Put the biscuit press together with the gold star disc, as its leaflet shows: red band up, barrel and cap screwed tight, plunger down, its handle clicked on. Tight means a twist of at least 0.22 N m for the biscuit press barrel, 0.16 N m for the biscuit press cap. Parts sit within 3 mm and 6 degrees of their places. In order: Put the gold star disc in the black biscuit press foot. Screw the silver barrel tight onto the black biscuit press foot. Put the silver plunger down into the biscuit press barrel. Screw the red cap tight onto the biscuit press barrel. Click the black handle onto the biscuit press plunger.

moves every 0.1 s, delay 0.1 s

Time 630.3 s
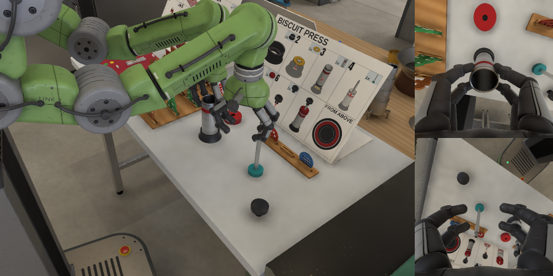C540 R521635416500600499408500540052t519466633i518534634m482534633r482466633e453592386 L502652471499600500575500434031t520523645i518477646m482478645r482523645e426605469

Lt500501500i500499500m500499500r500501500
L498498499500498500500t500501500i500499499m500499500r500501499
L499499499500487500500t499505500i500495500m500494500r500505500
L499500500500474500500t499507500i500493500m500492501r500506500
L499501500500462500500m500493501r500506501
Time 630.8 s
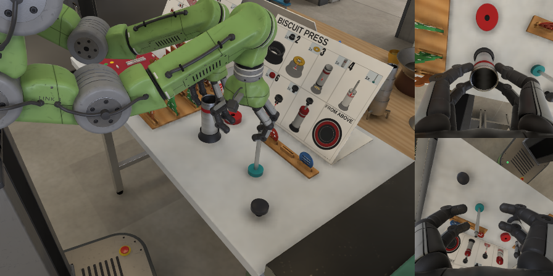C540 R520634416500600499408500540052t519466633i518534634m482534633r482466633e453592386 L501652470499600499584500445040t519528646i518472646m482473645r482528645e426604469

L500500500500454500500t499503501m500496501r500503501
L499499500500450500500
L498499500500449500500
L498500500500449500500
L499500500500449500500
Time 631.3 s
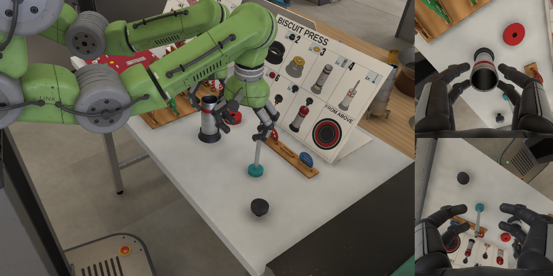C540 R520634416500600499408500540052t519466633i518534634m482534633r482466633e453592386 L501652470500600499595500530050t518533647i518467646m482468646r482532646e425600469

L499499500500449500500
L499499500500449500500
L499500500500449500500
L500500501500449500500
L499500500500449500500
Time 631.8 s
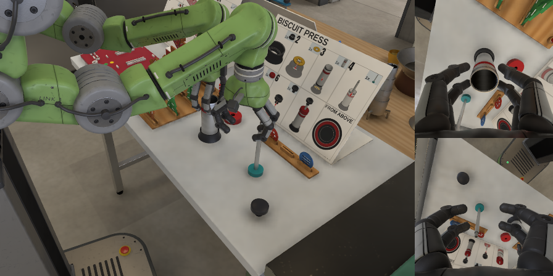C540 R520634416500600499408500540052t519466633i518534634m482534633r482466633e453592386 L501652470501600499538500592050t518533647i518467646m482468647r482532646e424596469

L499500500500449500500
L499499500500449500500
L499499499500449500500e500496500
L498499499500450500500
L498499500500449500500
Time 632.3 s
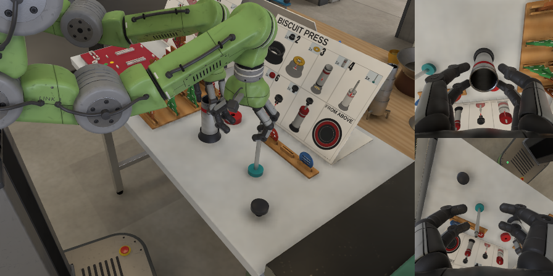C540 R520634416500600499408500540052t519466633i518534634m482534633r482466633e453592386 L501652469501600500446500584050t518533647i518467646m482468647r482532646e424593469

L499499500500449500500
L500499500500449500500
L500499500500449499500
L499499500500449499500e500496500
L499500500500449500500e500500500
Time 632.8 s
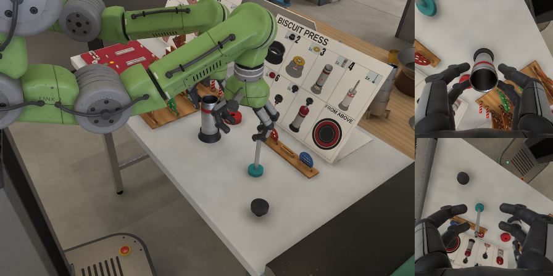C540 R520635416500600499408500540052t519466633i518534634m482534633r482466633e453592386 L502652469500600501400500504050t518533647i518467646m482468647r482532646e424588469

L499500500500449500500
Re501499500 L499500500500449500500e501501500
L499499500500451500500
Re501499500 L499500500500458500500e500500500
L499499500500467500500
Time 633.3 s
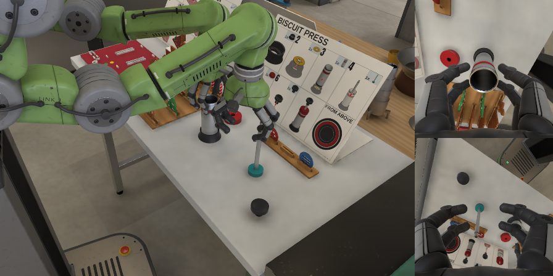C540 R520635416500600499408500540052t519466633i518534634m482534633r482466633e453591386 L502652470499600501439500420050t518533647i518467646m482468647r482532646e424588469

L498499500500481500500
hold
L499500500
hold
Lt500497500i500502501m500503500r500497500
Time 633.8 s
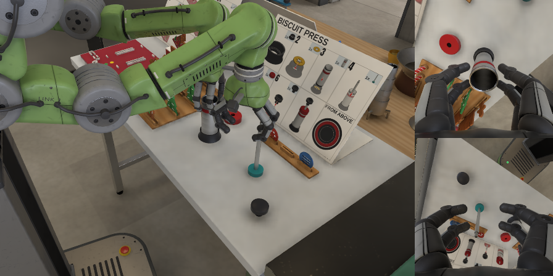C540 R520635416500600499408500540052t519466633i518534634m482534633r482466633e453591386 L502652470499600501467500406050t518533647i518467646m482468647r482532646e424587469

Lt500491500i500508501m500508500r500492500
Lt500489500i500512500m500511500r500489500
Lt500496499i500506499m500506499r500494499
Lt500488496i500518494m500519494r500482494
Lt500477491i500532486m500532486r500468486
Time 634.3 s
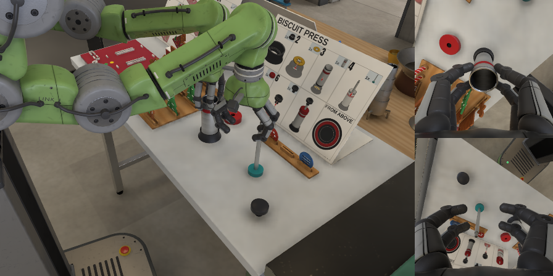C540 R520635416500600499408500540052t519466633i518534634m482534633r482466633e453591386 L502652470499600501467500406035t518525647i518474647m482475647r482525647e424587469

Lt500479491i500530487m500530487r500470487
Lt500481493i500527489m500526489r500473489
L499500500
L499506500
L499513500
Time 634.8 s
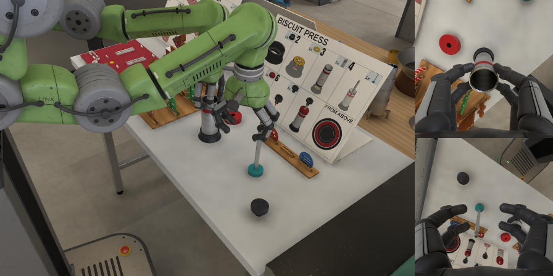C540 R520634416500600499408500540052t519466633i518534634m482534633r482466633e453591386 L502652470499600501467500406031t519523646i518476646m482477645r482523645e425588469

L498518500t499479492i500530487m500530487r500470487
L498522500500502500500t499477489i500534484m500534484r500466484
L498522500500514501500t499474488i500537482m500537482r500462482
L498521500500528502500
L498521500500541502500r500463483
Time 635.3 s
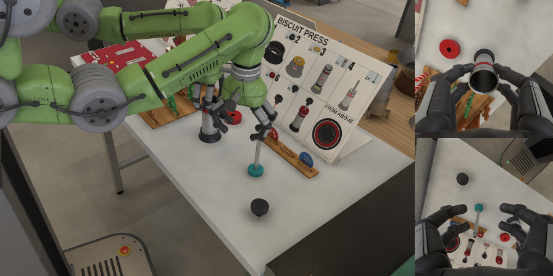C540 R519634416501600500408501540052t519466633i518534634m482534633r482466633e453591386 L502653470502600501448502415029t519522645i518477644m482478644r482523644e425589469

L498521500500550502500
L498521500500554502500
L498521499500555502500
L498520499500555502500
L498520499500555502500
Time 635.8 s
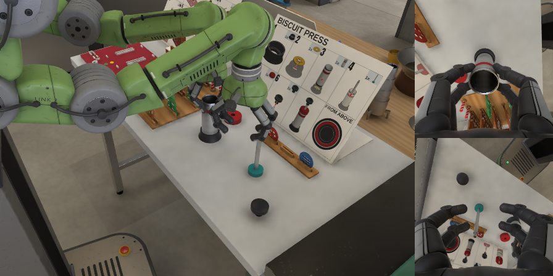C540 R519634416501600499408501540052t519466633i518534634m482534633r482466633e453591386 L502653470502600501401502486029t519522645i518477644m482478644r482523644e425592469

L498520499500555502500
L497520499501555502500
L497520499500555501500
L497520499500555502500
L497520500500555502500
